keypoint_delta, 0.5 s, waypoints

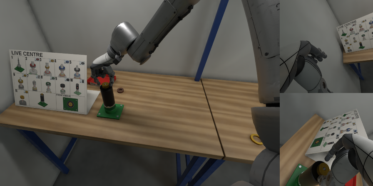R -157 365 477, 0 100 1, -97 -1 23, 24, tips 14 23 134, 17 79 135, 7 47 80, -11 43 71. L -629 56 117, 0 100 0, 34 0 -94, 104, tips 9 10 133, 25 -112 135, 7 -113 135, -11 -113 131. Base. Head -20 41. Camera 557, 0 66 75, 100 0 0

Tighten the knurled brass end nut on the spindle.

R501502500501500527497500469t500500500i500500500m500500500r500500500 L500500501500500499500500499 B500500500
